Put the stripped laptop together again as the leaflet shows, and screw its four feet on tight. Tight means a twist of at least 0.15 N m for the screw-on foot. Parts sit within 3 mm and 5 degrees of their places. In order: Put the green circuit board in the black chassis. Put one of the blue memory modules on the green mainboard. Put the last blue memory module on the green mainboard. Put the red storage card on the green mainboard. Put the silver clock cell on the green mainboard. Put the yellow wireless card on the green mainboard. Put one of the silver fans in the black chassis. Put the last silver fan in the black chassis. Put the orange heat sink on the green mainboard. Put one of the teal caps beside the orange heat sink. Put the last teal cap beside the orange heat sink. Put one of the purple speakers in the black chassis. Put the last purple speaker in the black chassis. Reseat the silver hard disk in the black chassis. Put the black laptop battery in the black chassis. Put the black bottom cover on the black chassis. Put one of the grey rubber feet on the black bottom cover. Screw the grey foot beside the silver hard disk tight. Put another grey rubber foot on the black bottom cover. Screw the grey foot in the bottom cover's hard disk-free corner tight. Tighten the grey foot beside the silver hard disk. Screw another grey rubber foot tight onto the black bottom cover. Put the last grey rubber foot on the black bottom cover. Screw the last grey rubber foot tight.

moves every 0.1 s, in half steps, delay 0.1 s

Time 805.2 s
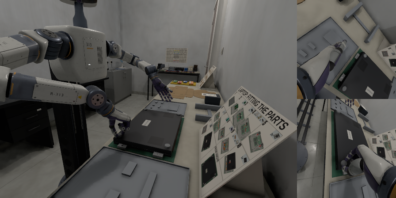C517 R467587391499600501576500565010t515530624i515565626m507545570r490542563l478541557e388512327 L525568489500550414430438464029t556396574i527357597m504346602r482355597l460377585e464515591

Rt496498500i504502500
Rt489501500i510499500
Rt486505500i513495500
Rt488507500i511494500
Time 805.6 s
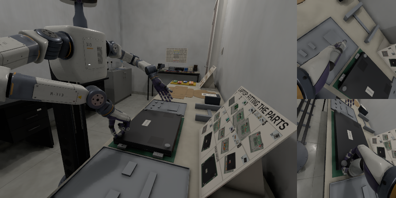C517 R467587391499600501576500565013t508528624i523567626m507545570r490542563l478541557e388512327 L525568489500550414430438464029t556396574i527357597m504346602r482355597l460377585e464515591

Rt496508499i504493499
Rt504509499i498491498
Rt508510499i494489498
Rt509506499i495492498
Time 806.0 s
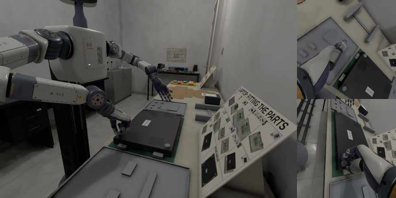C517 R467587391499600501576500565000t502537624i529559625m507545570r490542563l478541557e388512327 L525568489500550414430438464029t556396574i527357597m504346602r482355597l460377585e464515591

hold
hold
Ri496493498
hold
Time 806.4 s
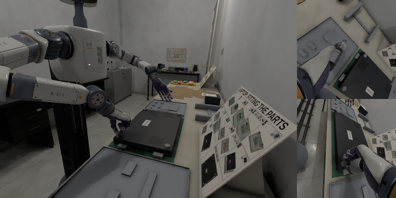C517 R467587391499600501576500565001t504536624i527559626m507545570r490542563l478541557e388512327 L525568489500550414430438464029t556396574i527357597m504346602r482355597l460377585e464515591

Rt508506499
Ri497493497
Rt508506499i497493497
Ri497492497
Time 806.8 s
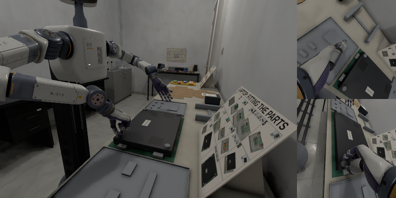C517 R467587391499600501576500565002t505535624i525561626m507545570r490542563l478541557e388512327 L525568489500550414430438464029t556396574i527357597m504346602r482355597l460377585e464515591

Rt500499500i499500500
Rt498497500i501502500
Rt497496500i502503500
Rt498498500i503501499
